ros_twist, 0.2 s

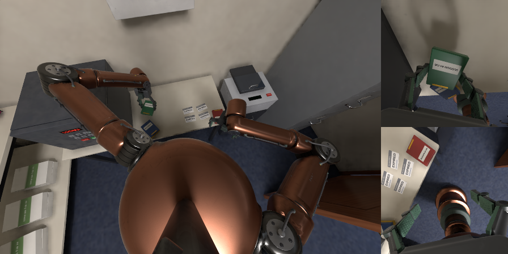R 401 0 223, 0 0 -100, 0 -100 0, 138. L 341 564 99, -22 -8 -97, 35 -94 0, 89. Camera 84 30 952, 31 19 -93, 52 -86 0

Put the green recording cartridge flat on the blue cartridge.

right_twist: {linear: {x: 0.000, y: 0.000, z: 0.000}, angular: {x: 0.00, y: 0.00, z: 0.00}}
right_gripper: {position: 0.138}
left_twist: {linear: {x: -0.086, y: -0.060, z: -0.002}, angular: {x: 0.03, y: 0.03, z: 0.69}}
left_gripper: {position: 0.080}
